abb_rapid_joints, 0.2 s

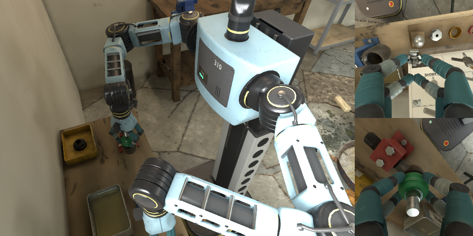R joints 81 30 -91 108 -99 87 123, 408 -59 116, 0 0 -100, -71 70 0, 26, tips 20 -21 130, 19 21 130, -19 25 131, -19 -26 131. L joints 71 72 -66 117 -92 98 124, 417 304 194, 0 0 -100, 16 99 0, 19, tips 19 18 131, 19 -17 131, -19 -7 127, -19 7 128. Torso joints 731. Base. Camera 457 494 778, -28 -63 -72, -91 41 0
T_ROB_R: MoveAbsJ [80.8,30.4,-91.3,108.3,-99.4,87.1,122.8], vmax, fine, tool0;
T_ROB_R: g_MoveTo 25.6;
T_ROB_R: Set_thumb [19.6,-20.7,130.3];
T_ROB_R: Set_index [18.6,21.0,130.2];
T_ROB_R: Set_middle [-18.6,24.8,130.7];
T_ROB_R: Set_ring [-18.6,-25.6,130.8];
T_ROB_L: MoveAbsJ [71.1,72.3,-65.9,117.2,-92.3,98.0,124.4], vmax, fine, tool0;
T_ROB_L: g_MoveTo 18.8;
T_ROB_L: Set_thumb [18.7,17.9,130.7];
T_ROB_L: Set_index [18.6,-17.1,130.8];
T_ROB_L: Set_middle [-18.6,-6.9,127.3];
T_ROB_L: Set_ring [-18.6,6.6,127.5];
Set_torso [731.0];
Set_base [0.0,0.0,0.0];

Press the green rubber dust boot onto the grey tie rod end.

T_ROB_R: MoveAbsJ [80.5,30.3,-91.5,108.1,-99.8,86.7,122.7], vmax, fine, tool0;
T_ROB_R: g_MoveTo 10.0;
T_ROB_R: Set_thumb [17.6,-3.6,124.2];
T_ROB_R: Set_index [23.6,-8.9,116.1];
T_ROB_R: Set_middle [-14.1,-9.5,113.8];
T_ROB_R: Set_ring [-14.1,8.5,114.0];
T_ROB_L: g_MoveTo 3.4;
T_ROB_L: Set_thumb [18.8,8.9,127.7];
T_ROB_L: Set_index [21.6,-3.1,125.8];
T_ROB_L: Set_middle [-18.6,-4.7,126.3];
T_ROB_L: Set_ring [-18.6,4.4,126.5];
